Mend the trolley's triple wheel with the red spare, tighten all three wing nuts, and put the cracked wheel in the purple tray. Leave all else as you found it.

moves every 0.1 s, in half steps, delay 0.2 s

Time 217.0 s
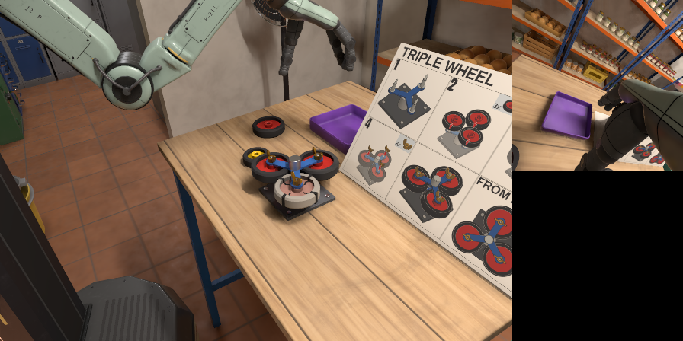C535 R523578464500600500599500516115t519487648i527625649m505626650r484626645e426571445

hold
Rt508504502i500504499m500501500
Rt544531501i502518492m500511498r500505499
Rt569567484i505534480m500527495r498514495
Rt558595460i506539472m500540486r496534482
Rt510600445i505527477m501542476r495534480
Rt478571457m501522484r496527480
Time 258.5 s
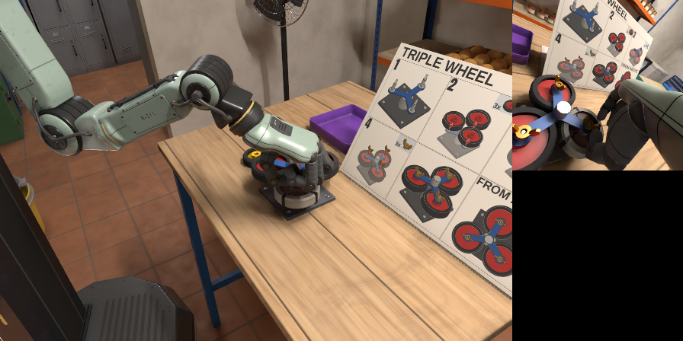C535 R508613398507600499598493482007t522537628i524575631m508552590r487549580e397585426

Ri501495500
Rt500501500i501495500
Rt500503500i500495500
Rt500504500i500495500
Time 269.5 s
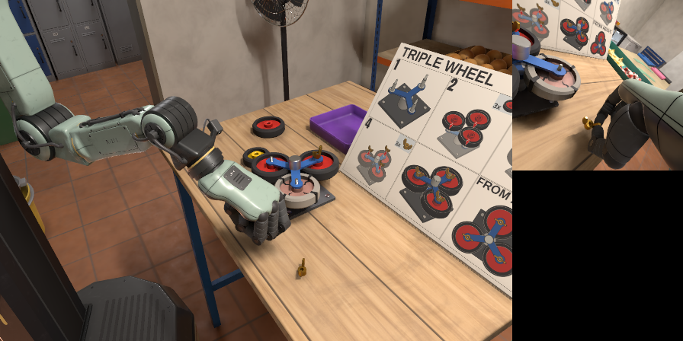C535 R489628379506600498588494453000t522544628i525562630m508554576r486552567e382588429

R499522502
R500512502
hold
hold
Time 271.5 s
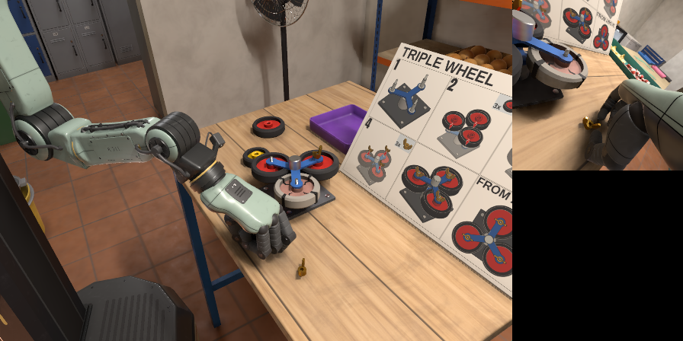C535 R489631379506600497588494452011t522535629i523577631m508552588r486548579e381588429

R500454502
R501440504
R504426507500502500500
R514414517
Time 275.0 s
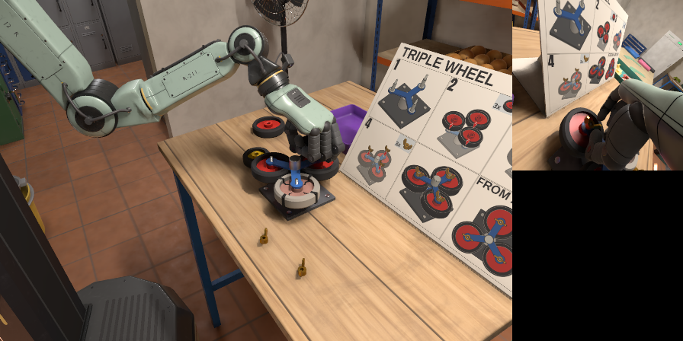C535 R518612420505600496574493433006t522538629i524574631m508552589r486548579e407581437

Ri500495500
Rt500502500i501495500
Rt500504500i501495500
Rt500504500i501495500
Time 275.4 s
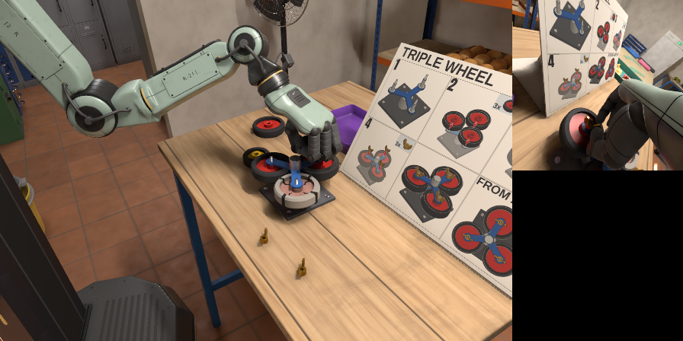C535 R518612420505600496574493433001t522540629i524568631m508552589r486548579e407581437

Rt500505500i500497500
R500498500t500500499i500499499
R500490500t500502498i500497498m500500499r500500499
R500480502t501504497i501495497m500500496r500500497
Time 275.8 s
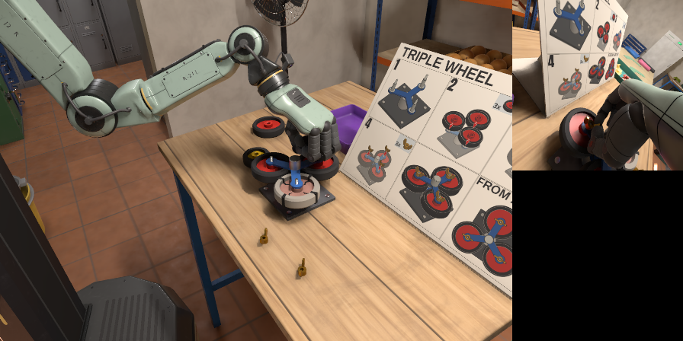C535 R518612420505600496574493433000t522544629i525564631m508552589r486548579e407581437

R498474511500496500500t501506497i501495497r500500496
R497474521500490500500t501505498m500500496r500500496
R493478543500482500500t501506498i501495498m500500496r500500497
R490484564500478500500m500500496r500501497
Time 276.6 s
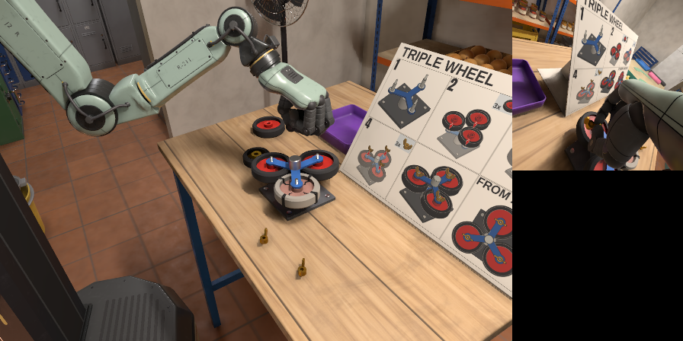C535 R515605438506600497586493449000t522545628i526563631m508553580r486549572e404583441

R494560569502478500500m500501498r500501497
R496584538502486500500
R495586515502492500500
R497574503
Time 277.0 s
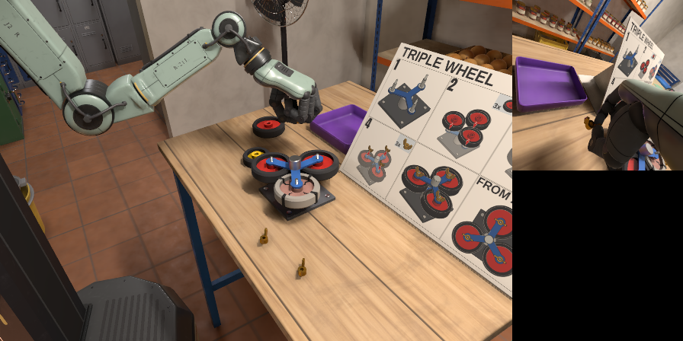C535 R513615456506600497594493466000t522545628i526563631m508553577r486550568e399584444

R500556498
R501536498
R502524500
R500520498500500500500
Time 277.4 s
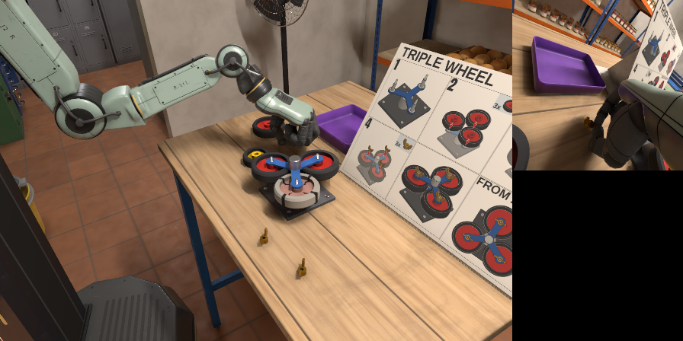C535 R513629457506600498595493469000t522545628i526563631m508554576r486551568e396585443

R500510498
hold
hold
Rt500502499i500497498r500501500
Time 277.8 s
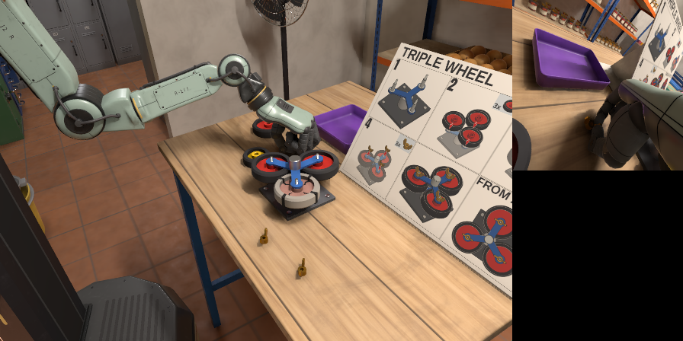C535 R513632457506600498595493469000t522545628i526563631m508554576r486551568e396585443

Rt500499500i500499500r500500499
Ri500501500r500499500
Rr500499500
Rt500499500i500501500
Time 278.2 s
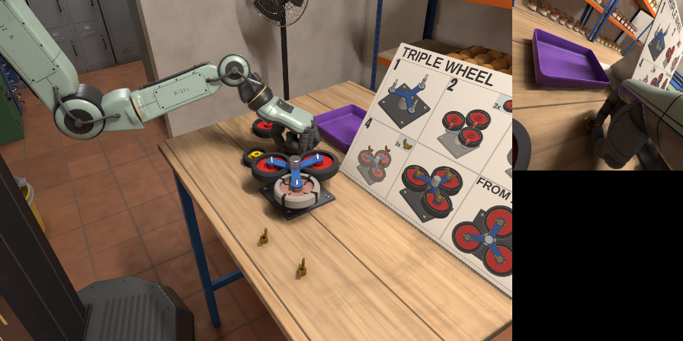C535 R513632457506600498595493468000t522543628i525563631m508554576r486551567e396585443

Ri500501500
Rt501495500i500506500m500500501r500500501
Rt501491500i499512499m500499506r500499506
Rt500491500i498511499m500498509r500498509
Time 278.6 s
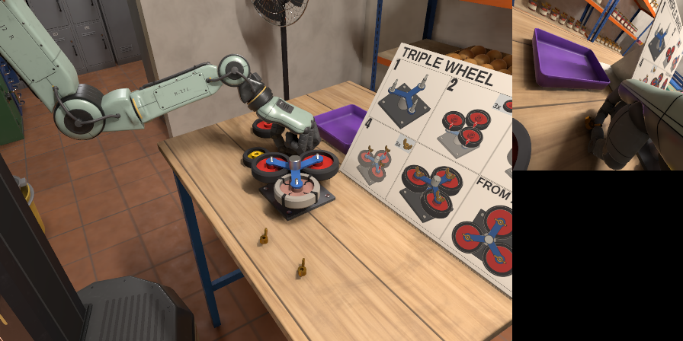C535 R513632457506600498595493468000t522541628i525566631m508554577r486550567e396585443

Rt499496500i498507500m500499509
Rm500500506r500500506
Rt500502500m500501504
R500494500
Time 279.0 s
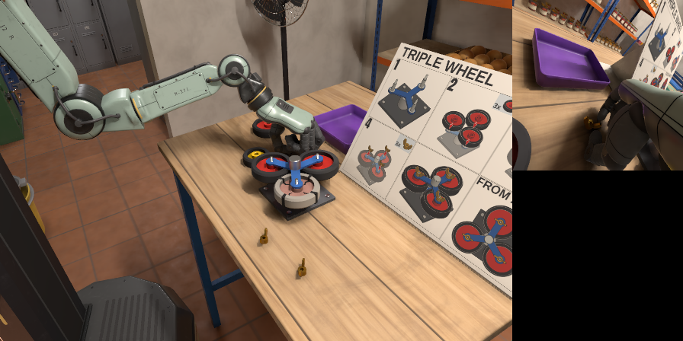C535 R513632457506600498595493468011t522534628i523577630m508552587r486548577e396585443

R502480500r500500501
R502466500
R500456502
R500446502
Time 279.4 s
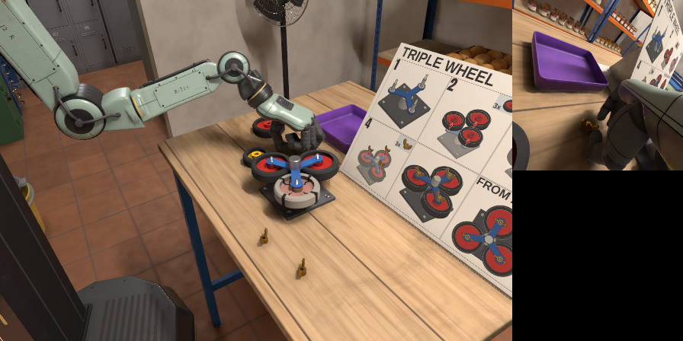C535 R513628457506600498595493468010t522535628i523577630m508553589r486548579e396585443

R500434500
R501422496
R500412492
R498416474
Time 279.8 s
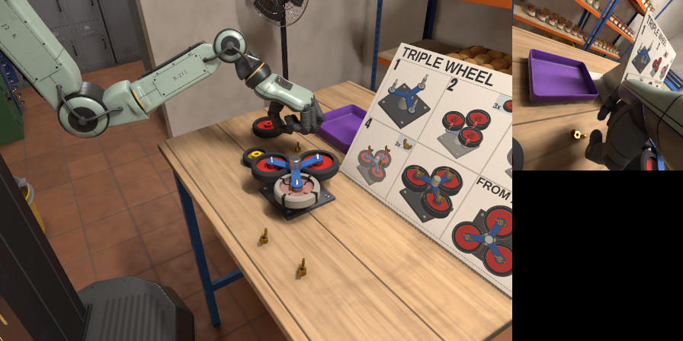C535 R513614457507600498595493469010t522535628i523577630m508553589r486548579e399584444

R494432448500500502500
R493456434
R492482430501500504500
R492502440
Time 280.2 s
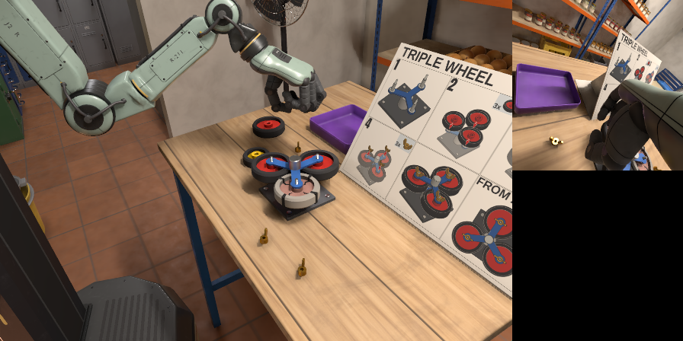C535 R512599447506600499595493469010t522535628i523577630m508553589r486548579e403583441

R494510458
R497510478
R498504492
R500500498
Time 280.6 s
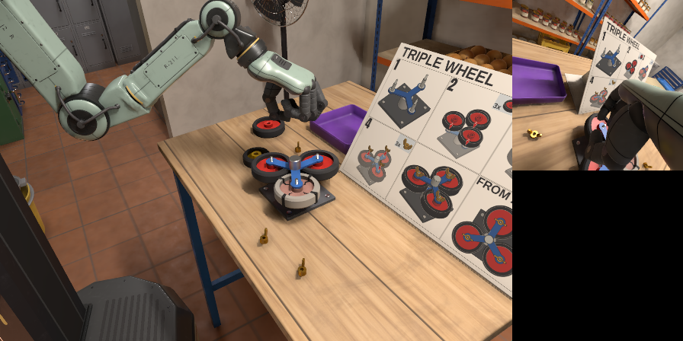C535 R510600437505600499595495469010t522535628i523577630m508553589r486548579e401584438

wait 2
Rt500499502i500501503m500500502
Rt500492510i499511512m499501511
Rt501479519i501527519m498517541
Rt499463517i503539514m499543554
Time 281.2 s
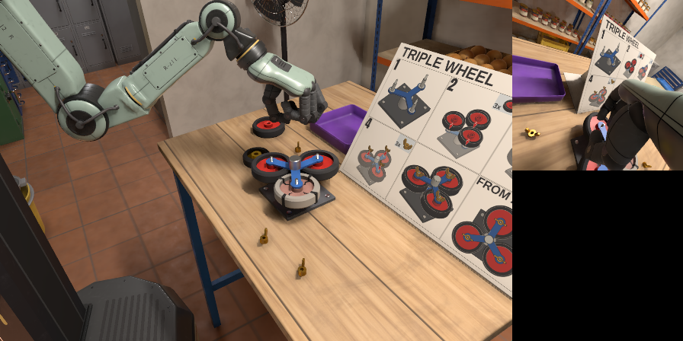C535 R510600437505600499595495469015t522533632i523581636m508552593r486548579e401584438

Rt500462508i507532505m501568542
Rt497475500i507516499m502548517
Ri505506499m501529502
Rt498497499m501511499
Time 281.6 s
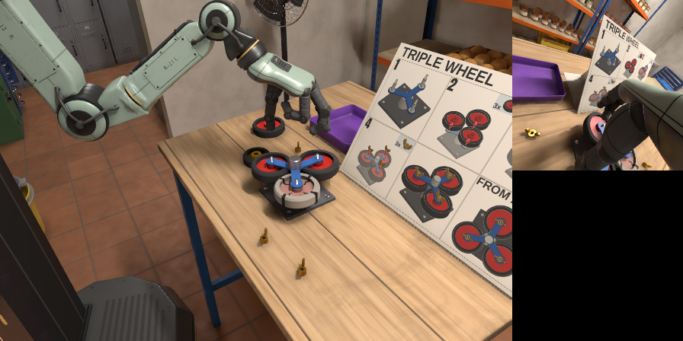C535 R510600437505600499595495469109t522490648i529623650m508615650r486548579e401584438

hold
R499496496500498500500t500503501i500496501m500493500
R497490486500496500500t500506501i500491501m500488500
R494488475500492500500t500509501i500489501m500487501
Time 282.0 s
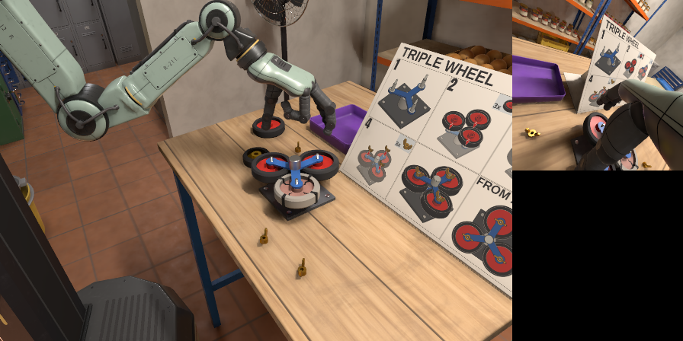C535 R510600436505600499595495469115t520488648i531624649m508623649r486548579e401584438

R493490461500490500500t500510500i500490500m500490500
R493494450500490500500t499510500i500490500m500490500
R492496447500488500500t499510500i500490500m500490500
R492498448500488500500t500510500i500490500m500489500
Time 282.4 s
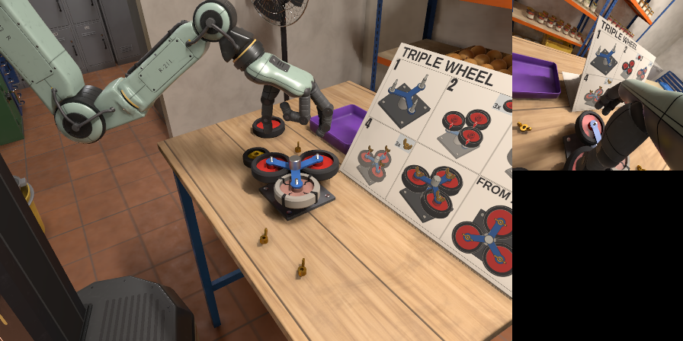C535 R509598428505600499597495476088t520501649i531609650m508607650r486548579e401584435

R492502455500490500500t500511500i500490500m500489500
R492506465500492500500t500510500i500490500m500489500
R495508477500494500500t500510500i500489500m500495500
R497508488500496500500t500510500i500495500m500496500
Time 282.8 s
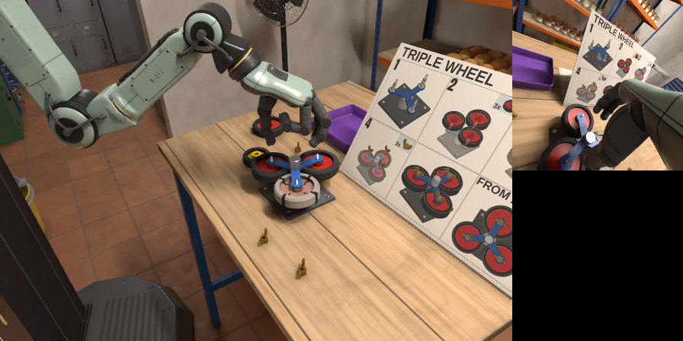C535 R507598418505600500599495484061t519514649i531596650m508593650r486548579e400584431

Rt500498500m500499500
Rt500502499i500497499m500496499r500500499
R498500500t500501500i500498500m500499500r500500501
Rt500501500i500499500r500500501
R500508500t500504500i500497500m500498500r500500499
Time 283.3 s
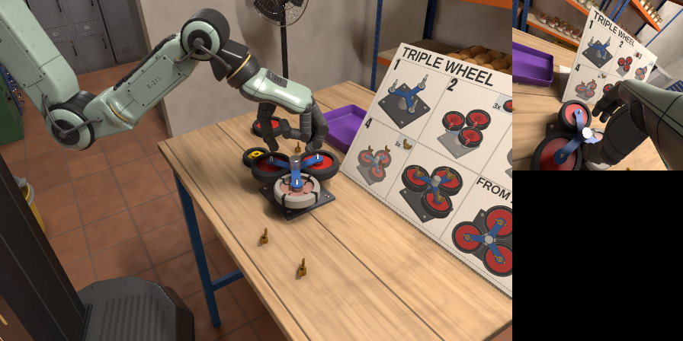C535 R507599417505600500599495486049t519520648i531589650m508588649r486548579e399584430

R504522501t500503500i500498500m500499500r501500500
R502534501t500502500
R500538500t500505499i500497499m500497499r500500499
R498532499t500502500i500500499m500500501r499500500
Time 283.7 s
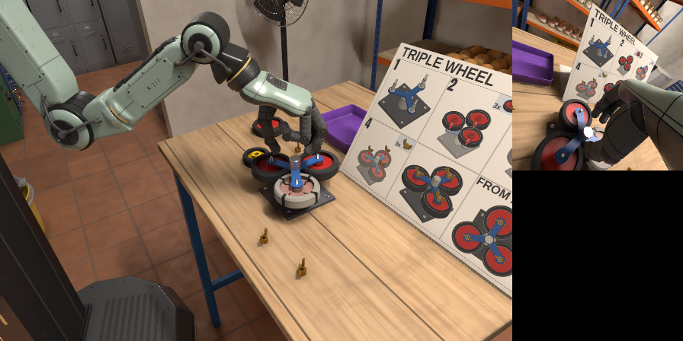C535 R507602417505600500599495486044t519523649i531587650m508587650r487548579e398585430

R498522500t500503500i500499500m500499500
R498514500t500500501i500502501m500501501r500500501
Rm500501500
Rt500499500m500501500
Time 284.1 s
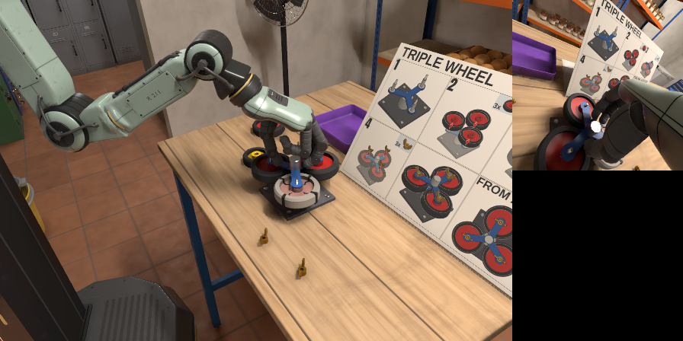C535 R507609417505600500599495486040t519526648i531586650m508586650r486548579e395586431

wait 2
Rt500505500i500496500m500496500
Ri500494500m500495500
Rt500505500i500494500m500495500
Rt500504500i500494500m500495500
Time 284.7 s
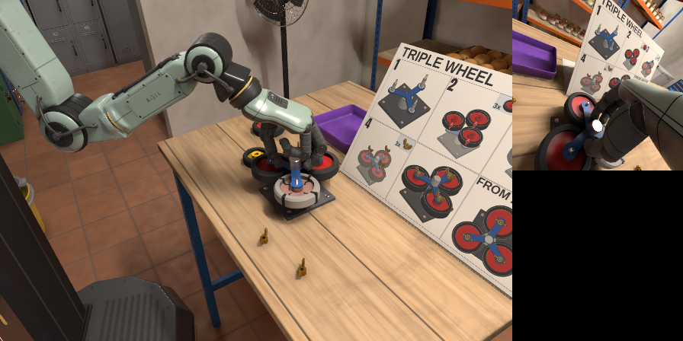C535 R507609417505600500599495486035t520529649i531583650m508584650r486548580e395586431

Rt500504500i500494500m500495500
Rt500504500i500494500m500495500
Rt500504500i500494500m500495500
Rt500505500i500499499m500495500
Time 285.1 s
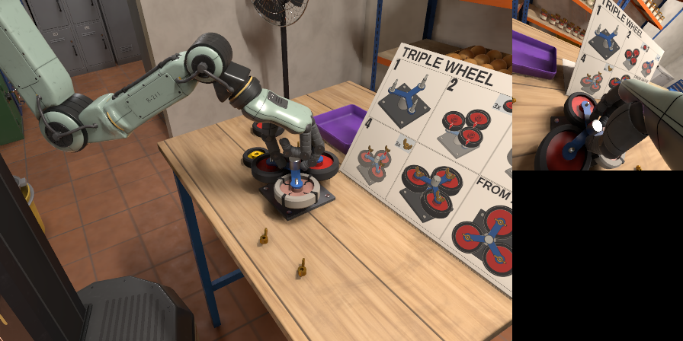C535 R507609417505600500599495486024t519534649i531577651m508577650r486548580e395586431

Rt500505500m500495500
Rt501506500m500498500
Rt501506500m500500499
Rt501507499
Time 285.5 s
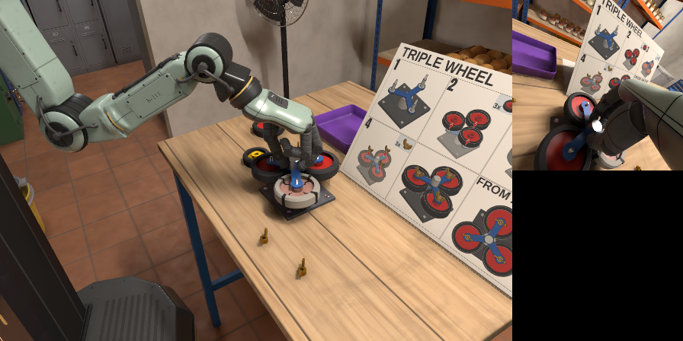C535 R507609416505600500599495486018t518538649i531577650m508573651r486548580e395586431

Rt501505499i499498500m500496499
Rt502511496i499494498m499492497r500500497
Rt503514495i499492498m499491497r500500496
Rt503515495
Rr500500497
Rt502513496m500494498r500500497
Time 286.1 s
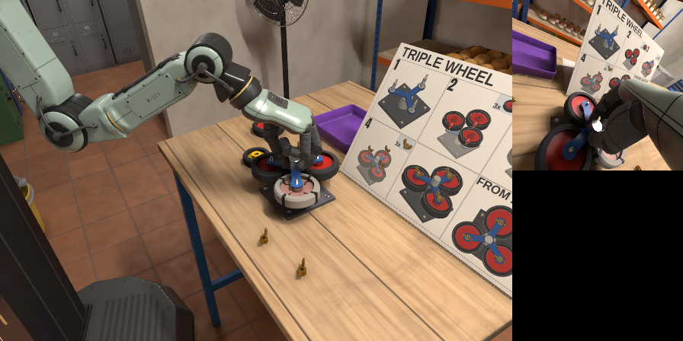C535 R507609416505600500599495486014t518540649i531576650m508572649r486549576e395586431

Ri498493498r500500497
Rr500501497
Rr500501497
Rt503514496r500501497
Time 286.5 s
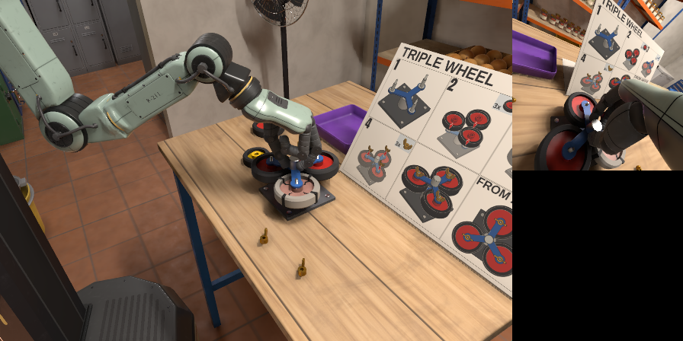C535 R507609417505600500599495486014t518541649i531576650m508571650r487549573e395586431

R500494500t503517494i499491497m500493497r500501497
R500482500t503519494i498490497m500492497
R500472500t503516495i498492497m500493497r500501498
R500470500t502513496i499493498m500495498r500502499
